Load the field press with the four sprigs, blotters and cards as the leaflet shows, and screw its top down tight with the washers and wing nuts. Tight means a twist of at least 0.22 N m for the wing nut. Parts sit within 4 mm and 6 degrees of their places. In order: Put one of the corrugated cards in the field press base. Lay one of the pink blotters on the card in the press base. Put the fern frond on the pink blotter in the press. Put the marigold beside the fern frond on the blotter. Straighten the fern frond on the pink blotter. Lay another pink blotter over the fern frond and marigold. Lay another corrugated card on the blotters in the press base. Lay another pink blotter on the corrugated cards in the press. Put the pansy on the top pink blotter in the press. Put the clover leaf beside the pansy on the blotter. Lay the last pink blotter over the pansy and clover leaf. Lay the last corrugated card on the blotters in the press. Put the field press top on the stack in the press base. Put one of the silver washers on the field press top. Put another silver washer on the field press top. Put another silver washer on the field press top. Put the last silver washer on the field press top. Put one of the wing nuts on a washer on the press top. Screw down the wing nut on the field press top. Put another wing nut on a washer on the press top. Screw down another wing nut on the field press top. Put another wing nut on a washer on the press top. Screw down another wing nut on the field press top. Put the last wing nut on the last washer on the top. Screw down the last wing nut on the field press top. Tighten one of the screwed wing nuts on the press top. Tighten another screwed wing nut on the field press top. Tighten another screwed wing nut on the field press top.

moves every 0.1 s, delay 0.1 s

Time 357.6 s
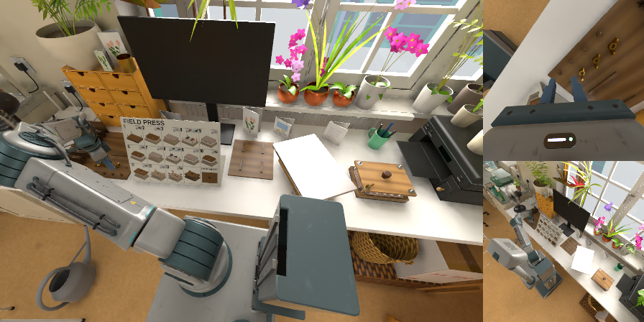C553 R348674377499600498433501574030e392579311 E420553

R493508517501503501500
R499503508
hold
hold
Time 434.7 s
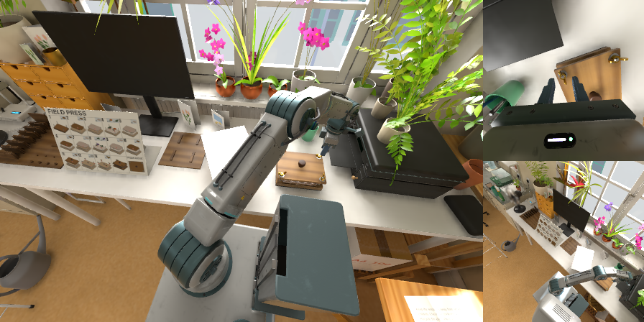C553 R594665390502600499469500405034e528572340 E420553

R500513500
hold
R500501500
hold
hold
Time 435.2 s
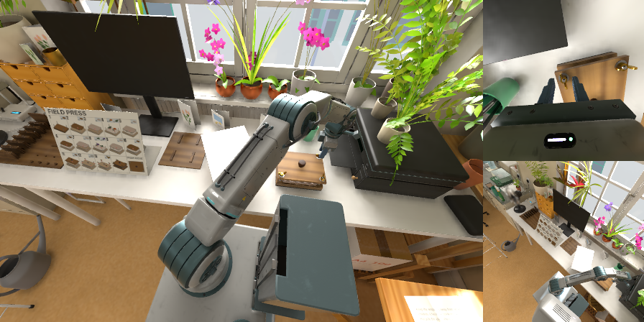C553 R594669390502600500473501404034e530575341 E420553

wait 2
R499504499
R498509500
R498512500
R499511500
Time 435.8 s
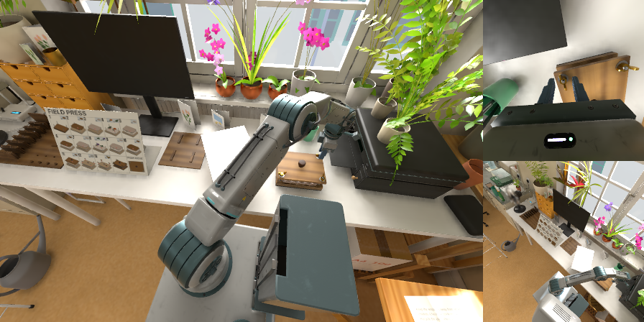C553 R594671390502600500472501404034e530575341 E420553

R500507500
R500502500
hold
R499499500500500500466
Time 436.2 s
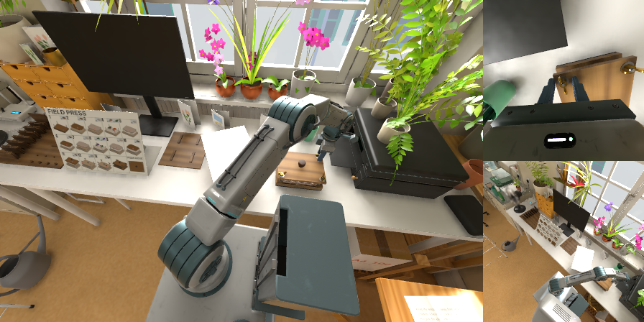C553 R594674390502600500472501404034e530577341 E420553

R500500500
R500500500
hold
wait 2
R500500499499522500500
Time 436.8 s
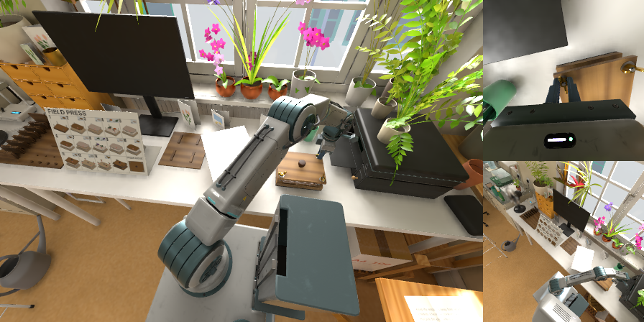C553 R594674390502600500472501404014e530577341 E420553

R500500499500543500500
R499500499500554500500e489505513
R499500500500554500500
R500500500499554500500
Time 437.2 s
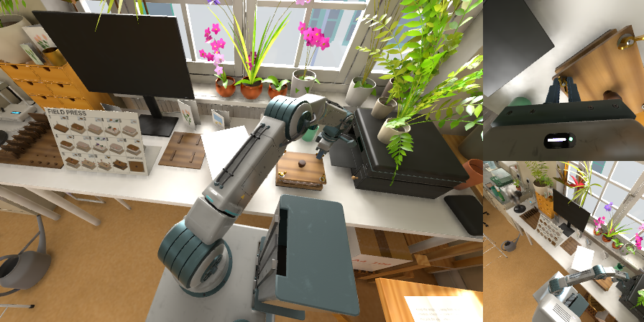C553 R593674389502600500430501428014e528578344 E420553

R499500500500554500500
R500500500500554500500
R500500500500554500500
R500500501500554500500
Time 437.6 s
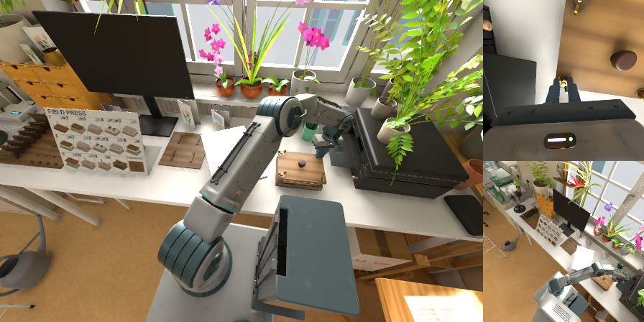C553 R592674389501600498400501497014e524580348 E420553

R501500501500555500500
R501500500500555500500
R501500500500554500500
R501500500500554500500
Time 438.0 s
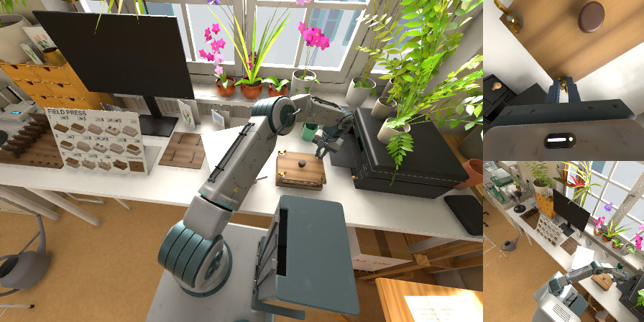C553 R591674390499600498434500575014e520583352 E420553

R501499500500554500500
R502499500500554499500e492510509
R502499500500554499500
R502499499499555499500
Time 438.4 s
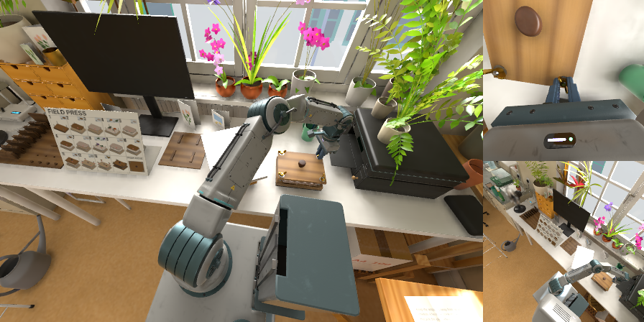C553 R590674391497600500496500600014e518585354 E420553

R502499499500555500500
R502499498500554500500
R501499498500554499500
R501499498499555499500
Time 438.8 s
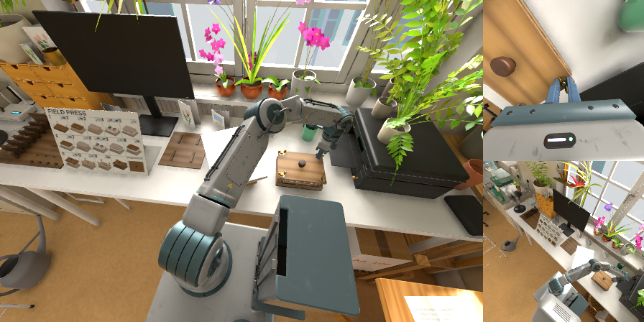C553 R591674392498600501567501574014e516588356 E420553

R501499498499555500500
R501499498499555500500e496510505
R501499498500555500500
R501499498500555500500
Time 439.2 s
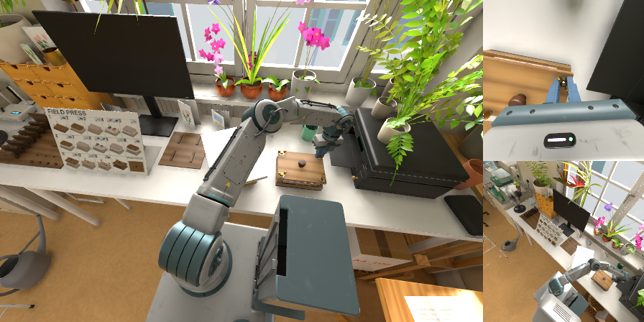C553 R592674392499600502600501506014e514592358 E420553

R500499499500555500500
R500499499499555500500
R500499499499552500500e496510504
R500499499500535500500
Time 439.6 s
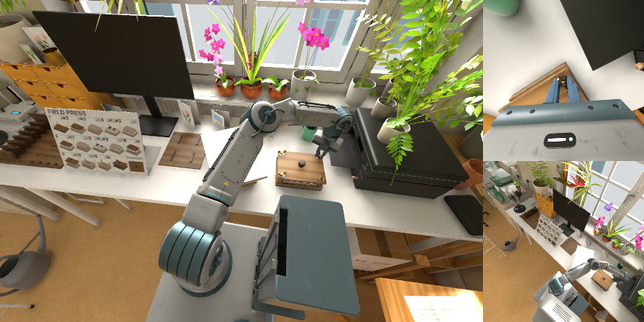C553 R593674392501600502576501435015e513594359 E420553

hold
hold
hold
hold
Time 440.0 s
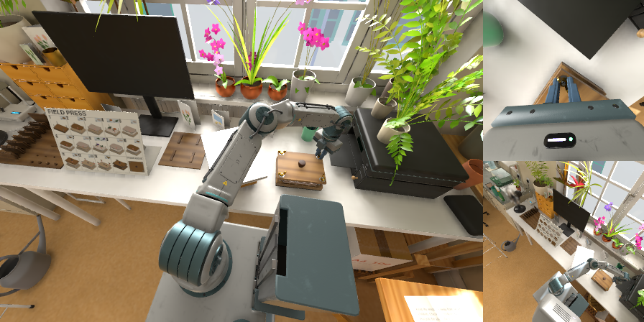C553 R593674391501600502553501415015e512596360 E420553

hold
hold
hold
hold
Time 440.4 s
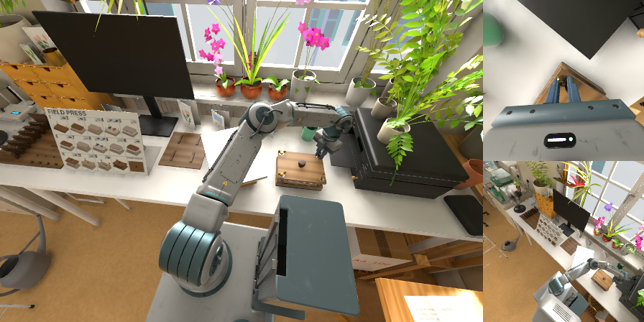C553 R593674391501600502553501415015e512596360 E420553

R500499500500501500533
hold
hold
hold
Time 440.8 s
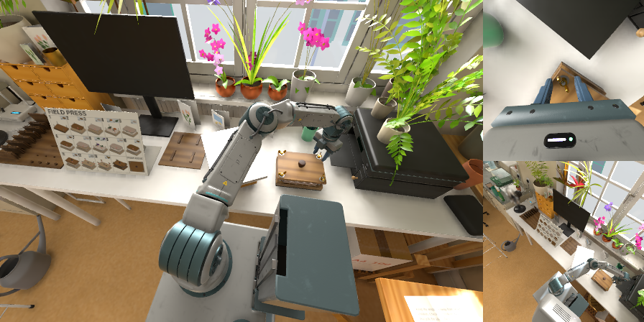C553 R593674391501600502552501415048e512596360 E420553

R500500500500497500500
R500500500500481500500
R500500500500462500500
R500500499500451500500
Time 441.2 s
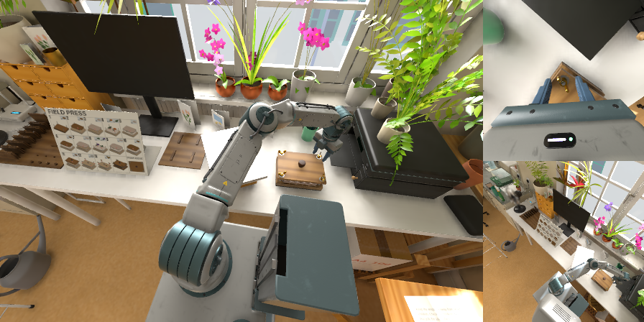C553 R593674391501600502561501421048e512596360 E420553

R500500499500448500500
R500500500500448500500e502495497
R499499500500448500500
R500499500500449500500
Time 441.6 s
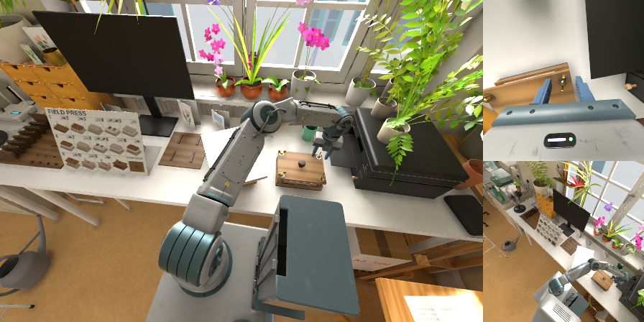C553 R593674392500600502598501481048e514593359 E420553

R500499500500449500500
R500500500500448500500
R499500500500448500500
R500500500500448500500e503495497
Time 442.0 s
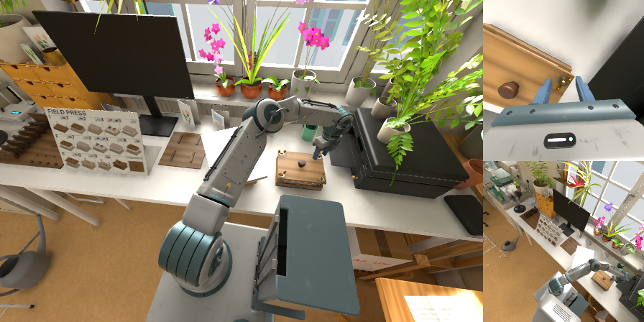C553 R592674392498600501585501552048e515589357 E420553

R500500500500448500500
R500500500500448500500
R500499499500449500500
R500499500500449500500
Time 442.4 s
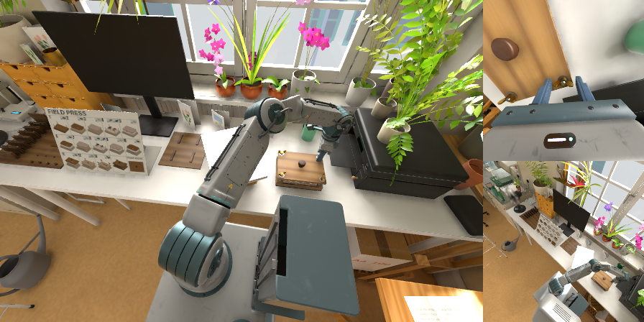C553 R591674391498600500527500596048e517587355 E420553

R501500500500448500500
R501500500500448500500
R500500500500451500500
R499500500500467500500e502498498
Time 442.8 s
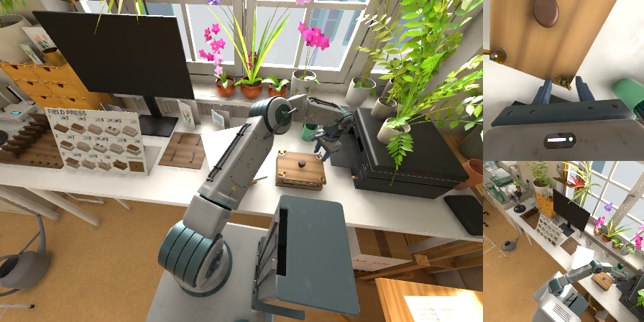C553 R591674390499600499455500589048e520584352 E420553

R499500500500486500500
hold
hold
R500499500500500500460
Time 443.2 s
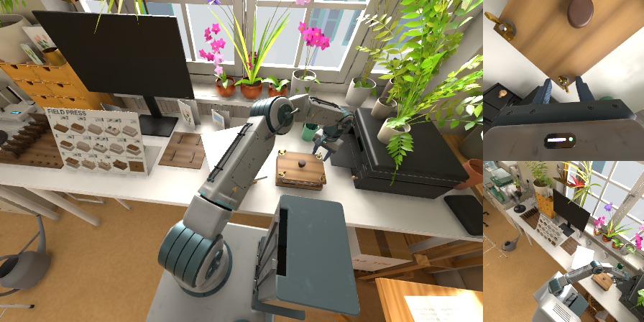C553 R591674390499600498431500572048e520583352 E420553

R500499500500500500460
R500500500500500500467
hold
hold
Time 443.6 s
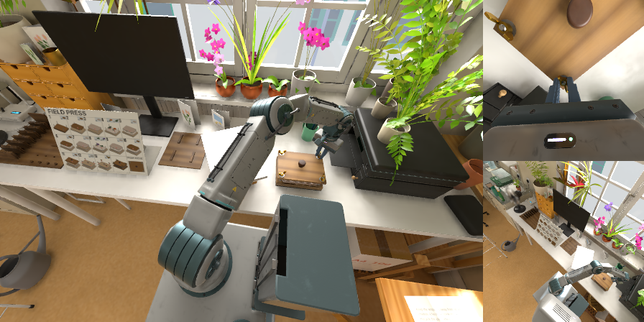C553 R591674390499600499431500572014e520583352 E420553

hold
hold
hold
hold
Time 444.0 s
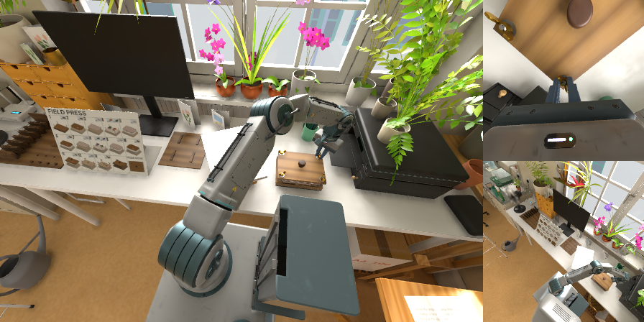C553 R591674390499600499431500572014e521583352 E420553

hold
hold
hold
hold
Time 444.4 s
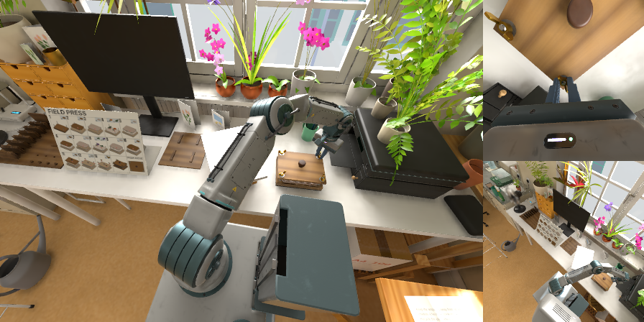C553 R591674390499600499431500572014e521583352 E420553

R500500499500516500500
R500500499500532500500
R500500500500540500500
R500500500500538500500
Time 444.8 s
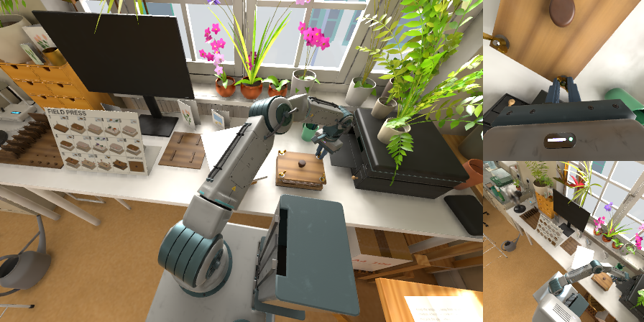C553 R591674390498600499453500588015e520583352 E420553

R501500500500525500500
R501500500500511500500
hold
hold
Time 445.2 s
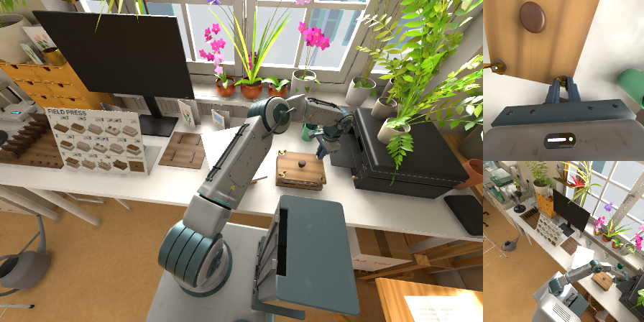C553 R591674391498600500480500598015e519585353 E420553

hold
hold
hold
hold
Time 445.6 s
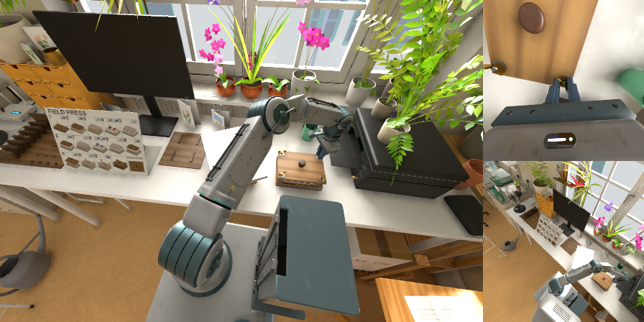C553 R591674391498600499481500598015e519585353 E420553

hold
hold
hold
hold
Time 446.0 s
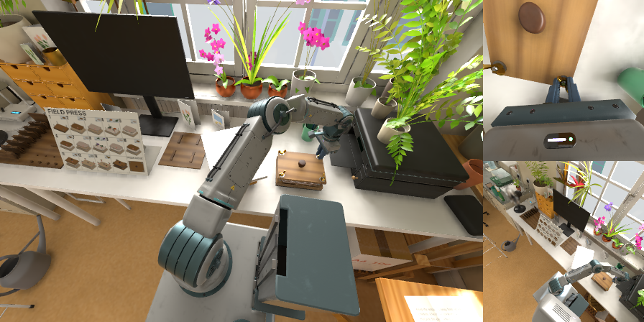C553 R591674391498600499481500598015e519585353 E420553

hold
hold
hold
hold
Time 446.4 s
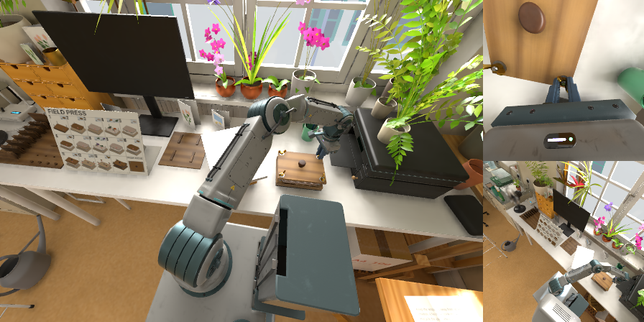C553 R591674391498600499481500598014e519585353 E420553

hold
hold
R500500500500516500500
R500500500500529500500
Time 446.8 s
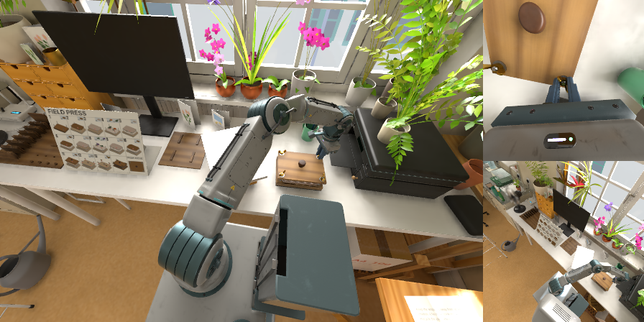C553 R591674391498600499482500598015e519585353 E420553

R500500500500524500500
hold
hold
hold
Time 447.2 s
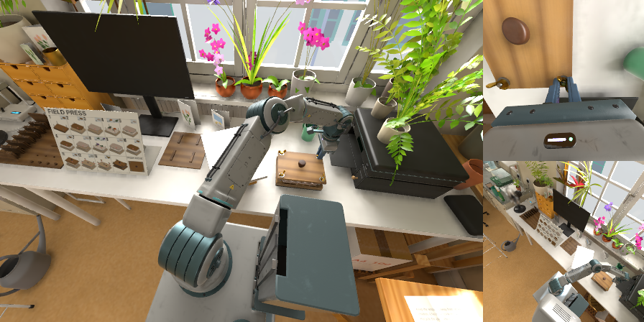C553 R591674391498600500508500600015e518586354 E420553

hold
hold
hold
hold
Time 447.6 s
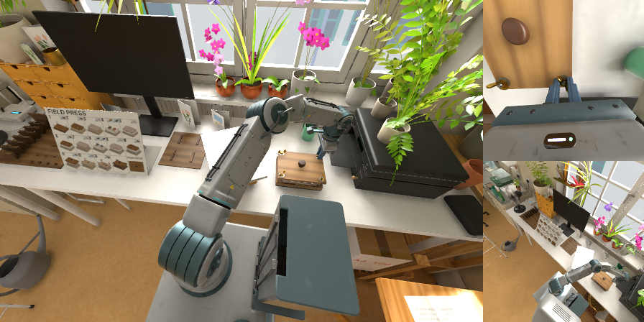C553 R591674391498600500508500600015e518586354 E420553

hold
hold
hold
hold
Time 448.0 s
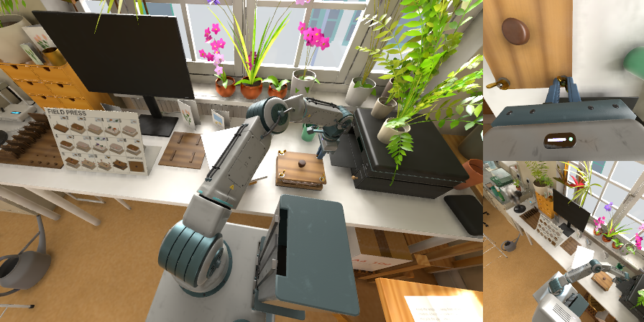C553 R591674391498600500508500600015e518586354 E420553

R500500500500490500500
R500500500500480500522
R500500500500484500500
R500499500500493499500
